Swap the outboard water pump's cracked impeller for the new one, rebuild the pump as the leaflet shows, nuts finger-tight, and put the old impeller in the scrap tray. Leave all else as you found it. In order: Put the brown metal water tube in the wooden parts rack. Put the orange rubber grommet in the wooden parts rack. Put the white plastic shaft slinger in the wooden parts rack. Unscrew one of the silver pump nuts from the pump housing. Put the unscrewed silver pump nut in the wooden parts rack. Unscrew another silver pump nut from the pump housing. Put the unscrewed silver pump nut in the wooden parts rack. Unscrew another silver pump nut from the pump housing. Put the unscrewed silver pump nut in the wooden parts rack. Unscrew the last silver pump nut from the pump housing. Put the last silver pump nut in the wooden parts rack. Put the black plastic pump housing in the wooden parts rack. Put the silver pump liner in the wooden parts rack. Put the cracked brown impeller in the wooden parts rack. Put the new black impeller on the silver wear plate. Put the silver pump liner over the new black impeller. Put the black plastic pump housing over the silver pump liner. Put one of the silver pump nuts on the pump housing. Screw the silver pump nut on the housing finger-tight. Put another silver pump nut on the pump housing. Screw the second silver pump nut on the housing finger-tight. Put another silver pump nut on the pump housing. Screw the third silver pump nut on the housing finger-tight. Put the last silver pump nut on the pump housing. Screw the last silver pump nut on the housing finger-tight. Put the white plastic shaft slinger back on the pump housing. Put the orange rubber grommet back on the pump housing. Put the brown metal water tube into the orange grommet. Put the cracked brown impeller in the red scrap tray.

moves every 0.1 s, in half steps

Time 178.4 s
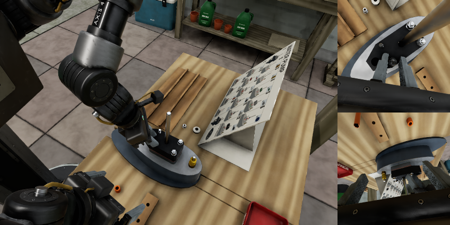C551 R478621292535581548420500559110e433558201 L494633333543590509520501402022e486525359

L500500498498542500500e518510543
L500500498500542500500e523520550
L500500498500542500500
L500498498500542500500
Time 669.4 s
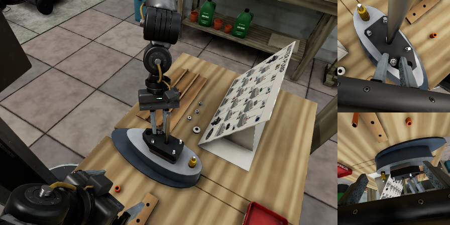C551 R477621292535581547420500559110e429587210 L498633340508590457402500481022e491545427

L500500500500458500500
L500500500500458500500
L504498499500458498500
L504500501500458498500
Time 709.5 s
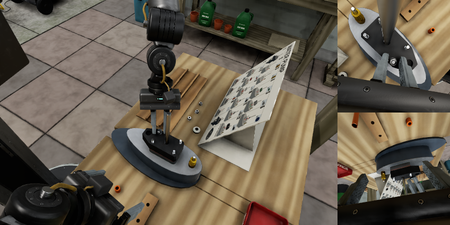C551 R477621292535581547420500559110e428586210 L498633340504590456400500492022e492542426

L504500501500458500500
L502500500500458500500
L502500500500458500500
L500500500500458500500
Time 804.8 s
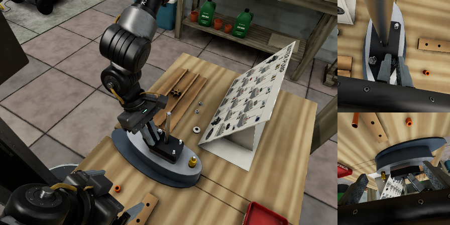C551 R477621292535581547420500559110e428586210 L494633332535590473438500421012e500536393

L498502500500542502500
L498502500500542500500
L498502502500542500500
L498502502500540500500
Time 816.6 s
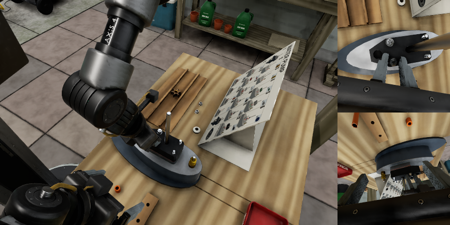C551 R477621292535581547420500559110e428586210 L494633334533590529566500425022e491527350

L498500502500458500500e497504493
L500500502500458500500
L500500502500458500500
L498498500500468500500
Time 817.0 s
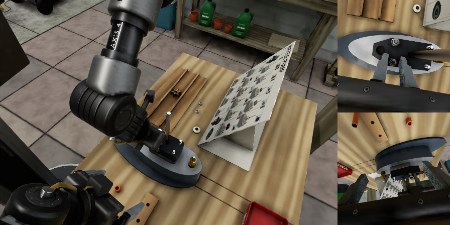C551 R477621292535581547420500559110e428586210 L494633334523590537585499447022e491528349

L498500500500484500500
hold
hold
L500500502500500500478
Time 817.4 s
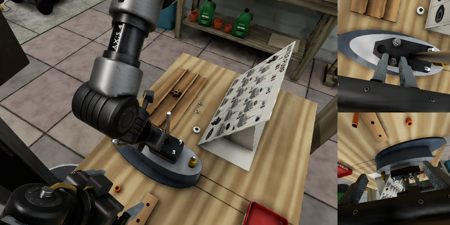C551 R477621292535581547420500559110e428586210 L494633334522590538587500451022e491529349

hold
hold
hold
L500498500500502500500
L500500500500514500500
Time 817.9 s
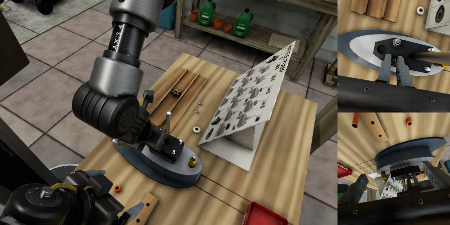C551 R477621292535581547420500559110e428586210 L494633334522590538587500451012e491529349

L500500500500528500500
L500500500500536500500
L500500500502538500500
L500500500502538500500
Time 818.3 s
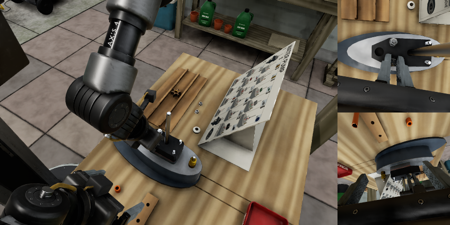C551 R477621292535581547420500559110e428586210 L494633334530590532574499433012e491528349

L500500500500538502500e499488504
L500500500500538502500
L500498500500536500500
L500498500502524500500
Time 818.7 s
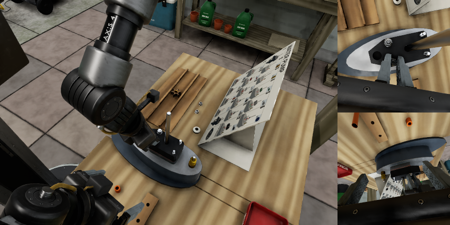C551 R477621292535581547420500559110e428586210 L494633333537590523555499416012e491526350

hold
hold
hold
L500498502500502500500
L500498502500504500500
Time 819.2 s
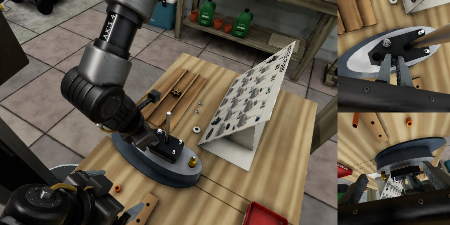C551 R477621292535581547420500559110e428586210 L494633333538590522551500414012e491525350

L500498502500512500500
L500500500500518500500
L500500500500516500500
hold
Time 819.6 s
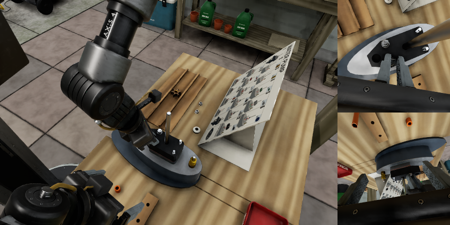C551 R477621292535581547420500559110e428586210 L494633333539590519544499410013e491525351

hold
L498500500502502500514
L498500500502502500510
hold
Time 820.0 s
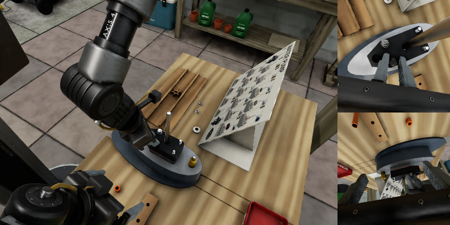C551 R477621292535581547420500559110e428586210 L494633333540590519543500410023e491525351

L500500500500500500500
hold
hold
L496484499
L492470499500502500500
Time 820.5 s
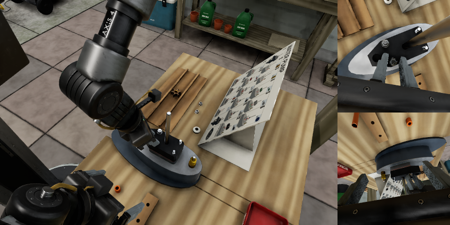C551 R477621292535581547420500559110e428586210 L494631333539590519543500410023e491525351

L492468501500512502500
L494474501500522502500
L494480501500530502500
L493486503500534502500
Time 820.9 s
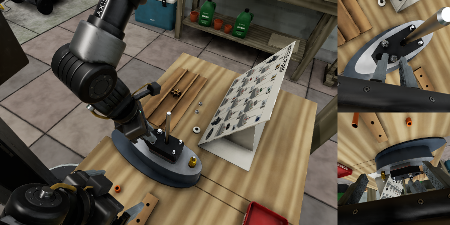C551 R477621292535581547420500559110e428586210 L492626333541590512528500404023e491519354

L491488503498536502500e504482527
L491488505498536502500
L491490505500536500500
L493492507500536498500
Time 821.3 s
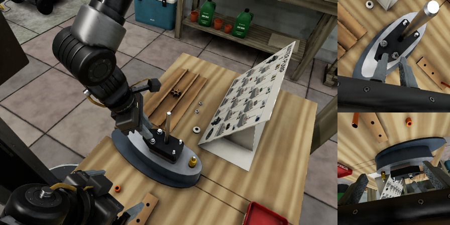C551 R477621292535581547420500559110e428586210 L491624334542591501503500400023e492517360

L493492507500536498500
L495492509501534496500
L501494518500522498500
L511498532
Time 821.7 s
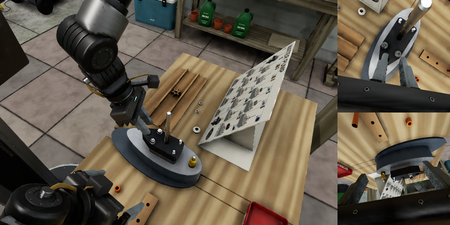C551 R477621292535581547420500559110e428586210 L490623337543590493484500401023e494517367

L523500548e519520586
L529504559498498502500
L531504561489488508500e512534646
L529504561481480515500e500544674
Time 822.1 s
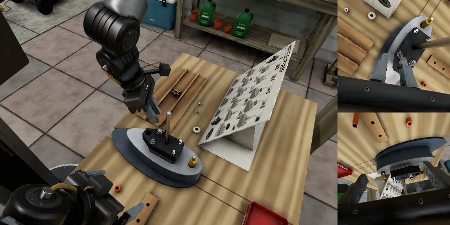C551 R477621292535581547420500559110e428586210 L496623348540591491489495401023e497521388

L527502559479474521500
L526502555481472521500
L529502551481472521500
L529504549481472521500
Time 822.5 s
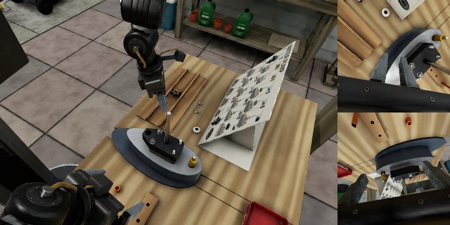C551 R477621292535581547420500559110e427586210 L502624359528595485510482402023e493528420

L531510549482472524500
L531516547482472524500
L535516546484472524500
L540514545486472524500
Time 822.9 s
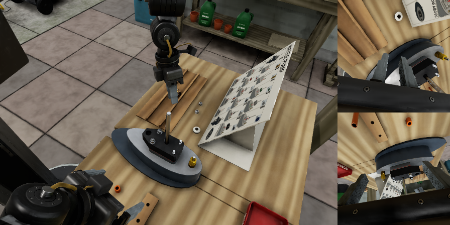C551 R477621292535581547420500559110e427586210 L509627369515596478532474409023e485533437

L540514541486472524500
L541518537486472524500
L541520539488472526500
L542518541490472527500
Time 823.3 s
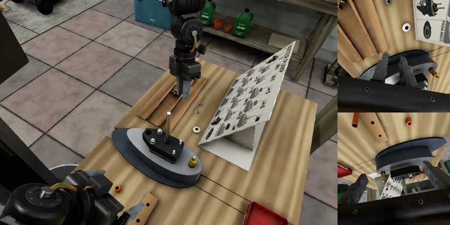C551 R477621292535581547420500559110e427586210 L517631377502596471554475420023e482537442

L543520539492472527500
L543524537492472527500
L542530533492472527500
L538536530494472527500
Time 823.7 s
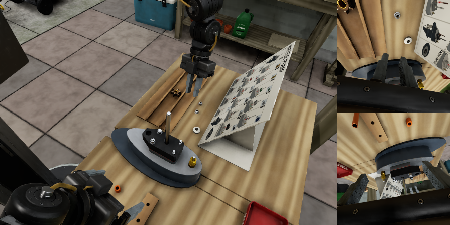C551 R477621292535581547420500559110e427586210 L526636384490593465573483434023e485541439

L535540524496474528500
L532546517496474528500
L526552512496476526500
L521558509499480522500
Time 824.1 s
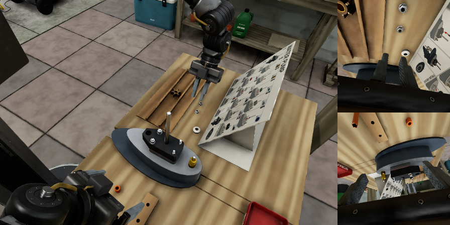C551 R477621292535581547420500559110e427586210 L532646388479589460585497448023e490549428

L517562507
L514566504501496504500
L508560503
L502546502
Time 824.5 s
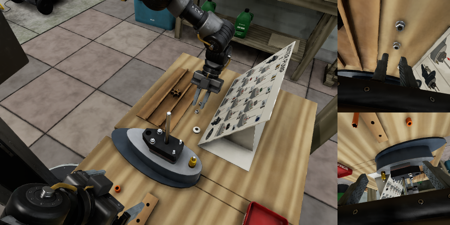C551 R477621292535581547420500559110e427586210 L535658388476588459587501451023e494560417

L500526502
hold
hold
hold
L501508496
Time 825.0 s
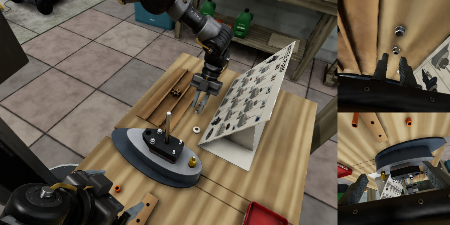C551 R477621292535581547420500559110e427586210 L534660389477588459587500451023e493563416

L501518492e501510492
L501522492
L501518496
L500510500
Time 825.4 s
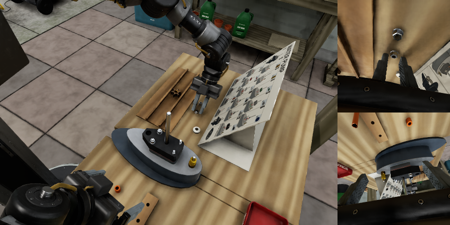C551 R477621292535581547420500559110e428586210 L535664387477588459587500451023e494565414

hold
hold
L500500500500500500477
hold
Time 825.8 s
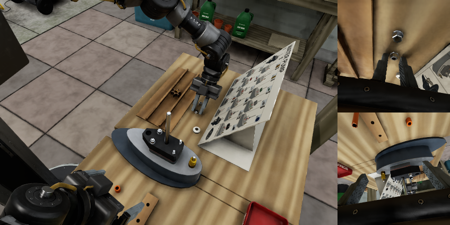C551 R477621292535581547420500559110e428586210 L535665387477588459587500451020e494566413

hold
hold
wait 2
L500484502
L498466502
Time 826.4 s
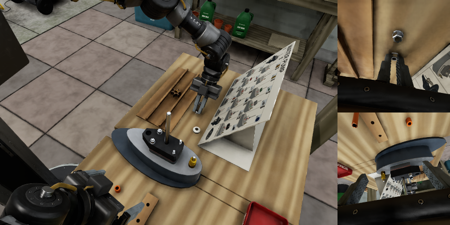C551 R477621292535581547420500559110e428586210 L535664388477588459587500451012e494565414

L498448500
L495438493
L491430482
L485428467
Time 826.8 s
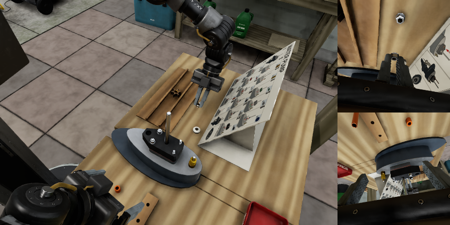C551 R477621292535581547420500559110e428586210 L534652386477589459587500451012e493556420

L479432452
L477438442
L475446438
L476450434
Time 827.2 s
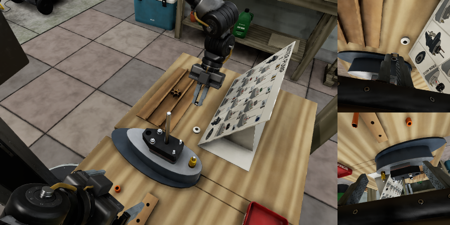C551 R477621292535581547420500559110e428586210 L529639375477589460587500451012e492547425

L476456434
L474462433
L472462435e503480492
L470460435
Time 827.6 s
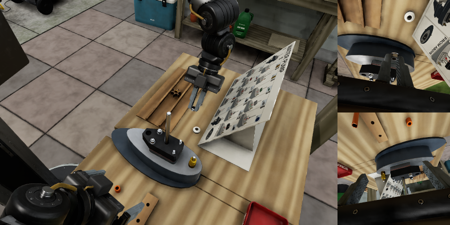C551 R477621292535581547420500559110e428586210 L524631362477589460587500451012e492544424

L470462429
L473468425
L473478423
L474488421498500500500
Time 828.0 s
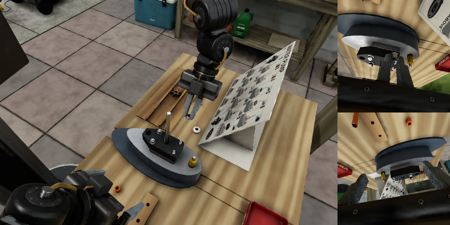C551 R477621292535581547420500559110e428586210 L518624347477589460587500451012e494541419

L477502424
L483510429e513508453
L486520447
L487524466
